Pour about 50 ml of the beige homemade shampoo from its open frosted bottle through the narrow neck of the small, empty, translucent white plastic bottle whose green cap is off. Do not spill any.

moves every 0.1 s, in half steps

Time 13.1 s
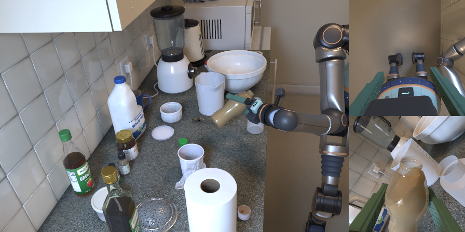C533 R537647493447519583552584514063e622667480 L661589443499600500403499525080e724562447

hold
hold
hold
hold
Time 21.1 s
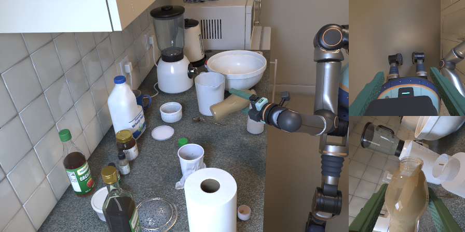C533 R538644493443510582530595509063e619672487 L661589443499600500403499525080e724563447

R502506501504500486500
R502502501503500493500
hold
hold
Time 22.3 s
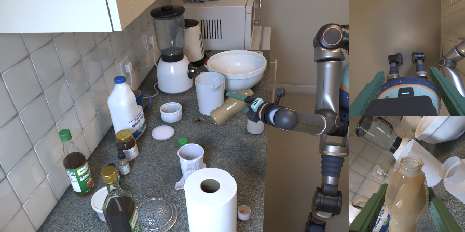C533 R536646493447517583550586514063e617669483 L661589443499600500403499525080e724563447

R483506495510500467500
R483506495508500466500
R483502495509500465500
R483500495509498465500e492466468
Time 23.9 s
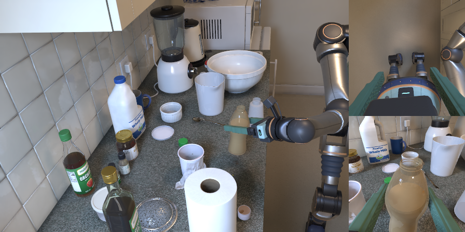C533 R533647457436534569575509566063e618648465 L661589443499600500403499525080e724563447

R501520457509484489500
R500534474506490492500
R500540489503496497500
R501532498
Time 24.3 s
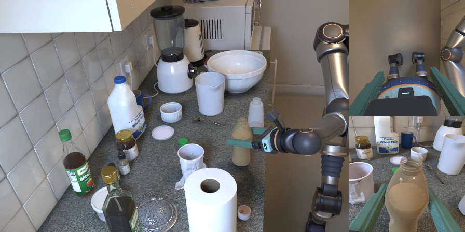C533 R533653451433534566570501572063e619648464 L661589443499600500403499525080e724563447

R500522500
hold
R500502500
hold
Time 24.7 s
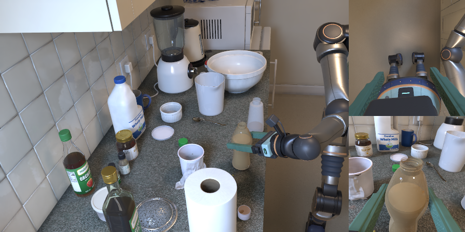C533 R533656451432534566570501572063e619649465 L661589443499600500403499525080e724563447

hold
R500502500501500498517
hold
hold
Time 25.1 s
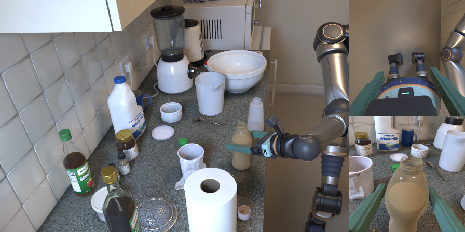C533 R533657451433534566570500572077e618649465 L661589443499600500403499525080e724563447

hold
R507496494
R518490484
R533484469
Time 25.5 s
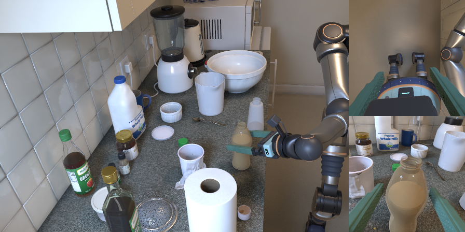C533 R535656449433534566570500572080e619648464 L661589443499600500403499525080e724563447

R548480453
R558476440
R565474435
R557478444
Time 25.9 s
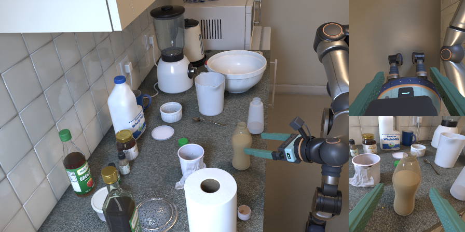C533 R547651437433534566570500572080e621639460 L661589443499600500403499525080e724563447

R539482460
R523488477
R508494491
hold
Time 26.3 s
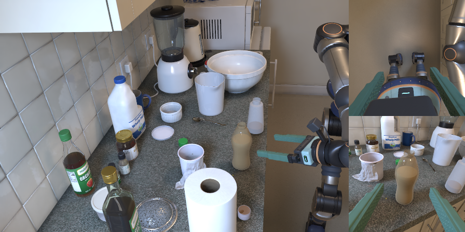C533 R553648431433534566570500572080e620632457 L661589443499600500403499525080e724563447

hold
hold
hold
hold
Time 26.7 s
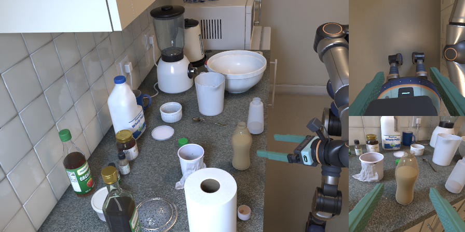C533 R553648431433534566570500572080e620632457 L661589443499600500403499525080e724563447

hold
hold
hold
hold
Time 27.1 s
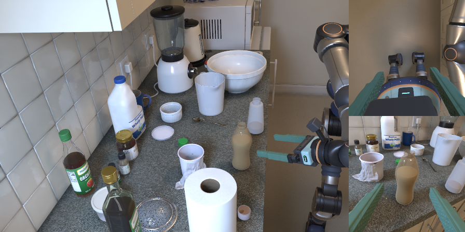C533 R553648431433534566570500572080e620632457 L661589443499600500403499525080e724563447

hold
hold
hold
hold
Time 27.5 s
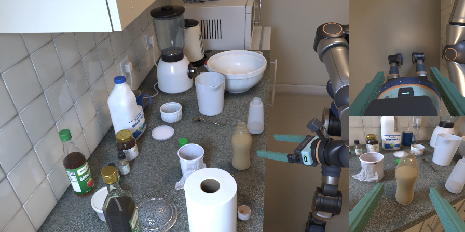C533 R553648431433534566570500572080e620632457 L661589443499600500403499525080e724563447

hold
hold
hold
hold
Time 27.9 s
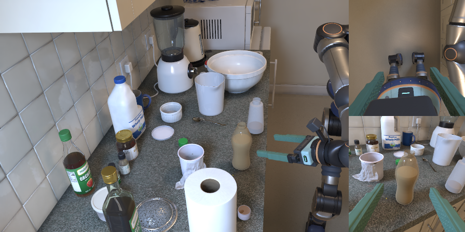C533 R553648431433534566570500572080e620632457 L661589443499600500403499525080e724563447

done
